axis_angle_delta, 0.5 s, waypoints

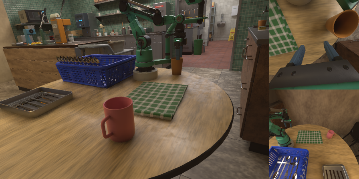R 113 155 125, -6 3 -100, -77 64 6, 51. Camera 868 -243 278, -91 18 -36, 22 97 -8

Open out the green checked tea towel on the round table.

position: 6.4 -3.6 -0.6; rotation: -0.08 -0.10 -0.99 26.2
